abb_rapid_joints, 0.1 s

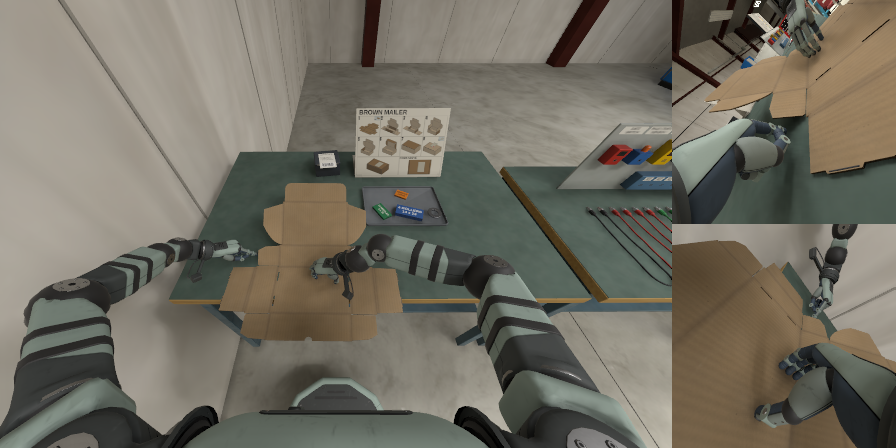R joints 67 23 90 90 41 16 -111, 465 36 875, 7 -1 -100, 32 95 1, 55, tips 12 5 105, 18 72 105, 3 74 105, -10 75 102. L joints 73 53 64 56 5 -46 -117, 546 337 862, 12 -22 -97, -48 84 -25, 0, tips 28 -66 79, 24 -89 104, 5 -34 54, -8 -31 50. Torso joints 828. Base. Head 0 50. Camera 128 2 1557, 64 0 -77, 0 -100 0
T_ROB_R: MoveAbsJ [66.8,23.1,89.6,90.4,40.6,16.3,-110.5], vmax, fine, tool0;
T_ROB_R: g_MoveTo 54.8;
T_ROB_R: Set_thumb [12.4,5.2,104.7];
T_ROB_R: Set_index [17.9,71.6,105.4];
T_ROB_R: Set_middle [3.2,73.6,104.7];
T_ROB_R: Set_ring [-10.4,75.3,102.2];
T_ROB_L: MoveAbsJ [72.9,52.8,64.2,55.8,5.4,-45.9,-116.5], vmax, fine, tool0;
T_ROB_L: g_MoveTo 0.0;
T_ROB_L: Set_thumb [27.6,-65.8,79.1];
T_ROB_L: Set_index [24.0,-89.2,104.2];
T_ROB_L: Set_middle [4.6,-33.9,53.8];
T_ROB_L: Set_ring [-8.2,-31.2,49.7];
Set_torso [828.1];
Set_base [0.0,0.0,0.0];
Set_head [0.1,50.0];

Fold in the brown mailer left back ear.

T_ROB_R: MoveAbsJ [65.5,23.4,88.9,89.7,39.0,16.3,-112.0], vmax, fine, tool0;
T_ROB_R: g_MoveTo 56.2;
T_ROB_R: Set_thumb [12.6,4.6,105.0];
T_ROB_R: Set_index [17.8,73.9,105.4];
T_ROB_R: Set_middle [3.3,73.8,104.7];
T_ROB_R: Set_ring [-10.5,75.3,102.1];
T_ROB_L: MoveAbsJ [75.0,53.9,63.0,61.4,6.1,-42.9,-116.9], vmax, fine, tool0;
T_ROB_L: Set_thumb [27.5,-66.7,78.7];
T_ROB_L: Set_index [23.8,-93.1,101.9];
T_ROB_L: Set_middle [4.5,-33.6,54.1];
T_ROB_L: Set_ring [-8.0,-31.0,50.1];
Set_head [0.0,49.9];
